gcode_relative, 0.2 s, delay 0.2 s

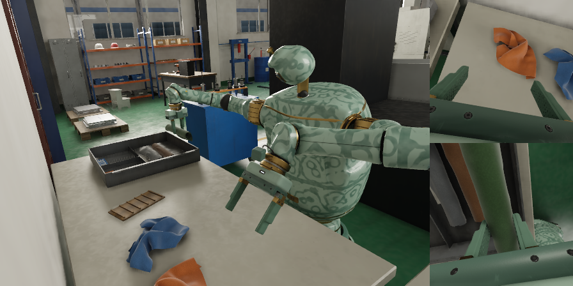R 306 -692 150, 0 0 -100, -100 -3 0, 38. L 552 225 195, 67 0 -75, 0 -100 0, 105. Base. Camera 885 681 570, -48 -82 -32, -85 52 -7

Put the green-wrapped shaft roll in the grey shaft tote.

T1 G91 G1 X0.0 Y0.0 Z0.0 A0.0 B0.0 C0.0 S27.5
M100 (base) 3.3 -5.0 0.0
